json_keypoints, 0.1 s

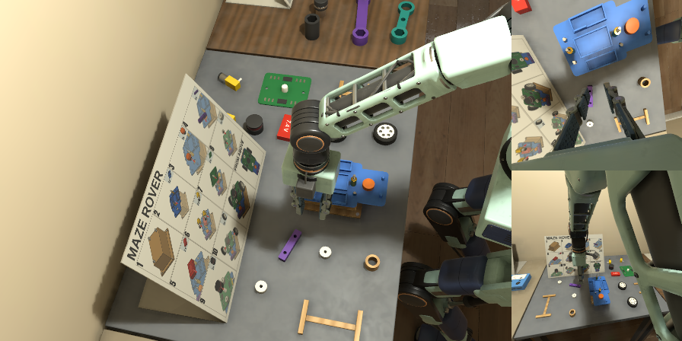R 417 256 111, -1 0 -100, -99 -13 1, 35. Base. Camera 218 757 1140, 28 -44 -85, -90 -42 -8
{"arm": {"points": [417.9, 256.1, 230.5, 444.2, 259.3, 110.3, 390.0, 252.1, 110.7]}, "base": [0.0, 0.0, 0.000]}

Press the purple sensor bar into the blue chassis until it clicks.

{"arm": {"points": [427.2, 267.0, 213.5, 454.7, 267.7, 93.6, 400.0, 266.2, 93.5]}}
